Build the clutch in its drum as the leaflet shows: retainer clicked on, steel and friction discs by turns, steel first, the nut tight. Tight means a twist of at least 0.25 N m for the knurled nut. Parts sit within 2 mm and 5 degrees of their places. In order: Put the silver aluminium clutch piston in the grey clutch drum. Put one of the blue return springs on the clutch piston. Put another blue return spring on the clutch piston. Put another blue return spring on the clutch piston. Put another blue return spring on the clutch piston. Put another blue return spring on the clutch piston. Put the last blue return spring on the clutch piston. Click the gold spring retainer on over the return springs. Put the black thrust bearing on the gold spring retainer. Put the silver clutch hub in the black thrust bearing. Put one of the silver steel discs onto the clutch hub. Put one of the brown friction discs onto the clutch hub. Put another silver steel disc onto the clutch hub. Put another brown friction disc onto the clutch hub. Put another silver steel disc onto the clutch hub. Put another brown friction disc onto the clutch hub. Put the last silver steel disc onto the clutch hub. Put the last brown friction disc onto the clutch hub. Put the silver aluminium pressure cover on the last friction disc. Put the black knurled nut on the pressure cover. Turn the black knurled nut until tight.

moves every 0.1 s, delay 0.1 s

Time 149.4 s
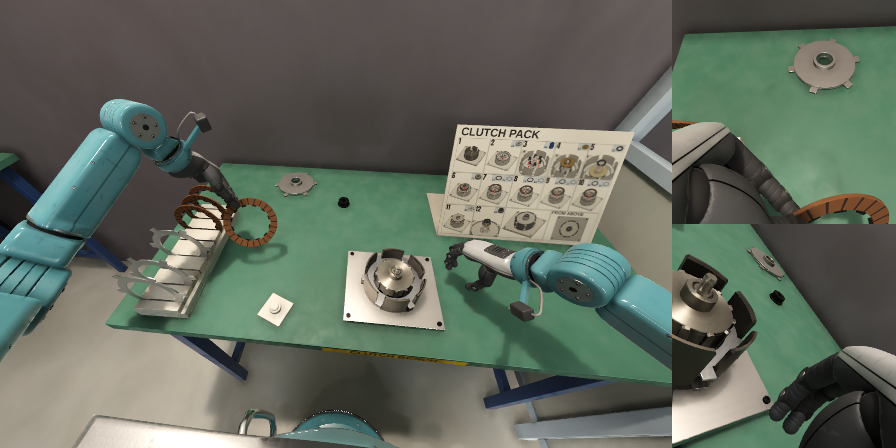C547 R571619320495599511458488590040t515519624i523574625m507574625e625575234 L445593353556577469530447421000t515458624i516445625m506455563e394572287

L555501493486487493500e527503517
L554501490486487493500e523500514
L552500488486487493500e523502512
L551499485486487492500e520502510
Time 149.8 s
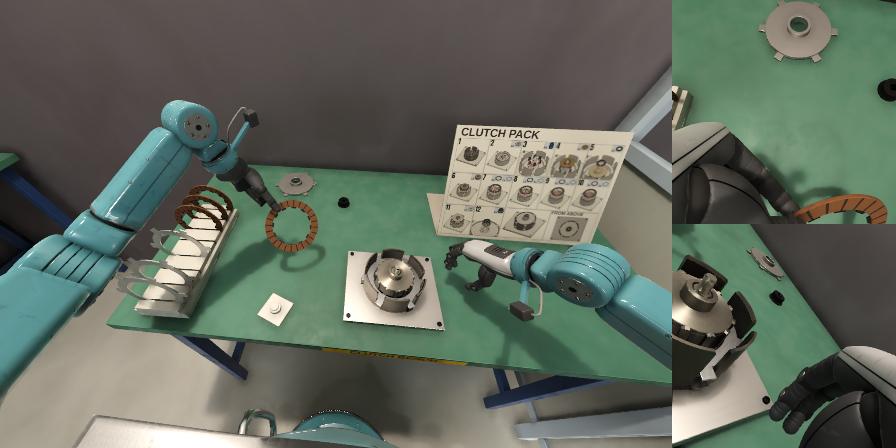C547 R571619320495599511458488590040t515519624i523574625m507574625e625575234 L469593349568565466538429440000t515458624i516445625m506455563e406574294

L550498483487487492500e519505507
L548498480487487492500e521509504
L547499478486487491500
L545499476486487491500
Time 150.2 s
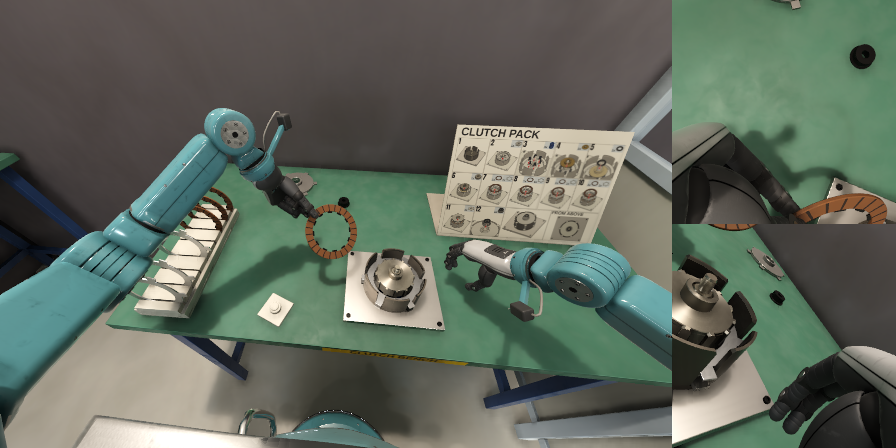C547 R571619320495599511458488590040t515519624i523574625m507574625e625575234 L490592342581550469538416463000t514458624i516445625m506455563e415576297

L543500475487488491500
L540502474487488491500
L536504475487488490500t503487496
L531508477486489490500
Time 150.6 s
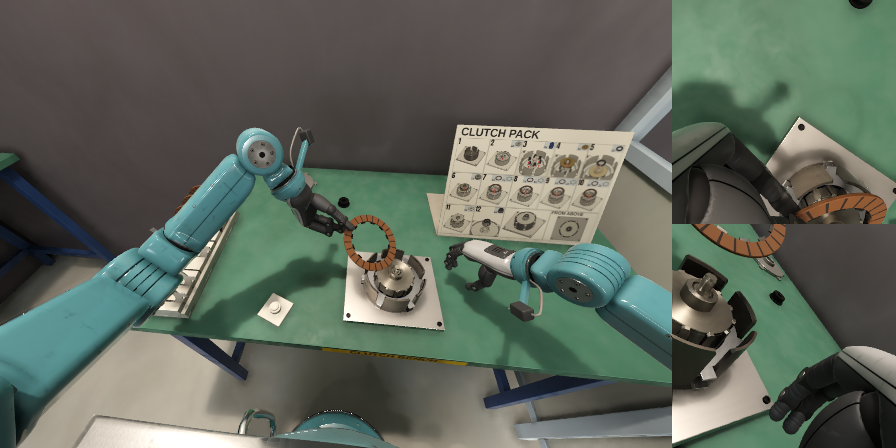C547 R571619320495599511458488590040t515519624i523574625m507574625e624575234 L508592331591534477531406486000t514458624i516445625m506455563e424583295

L526512479486489490500
L520518483488490490500
L513524488489491491500e507525473
L507527493492493493500
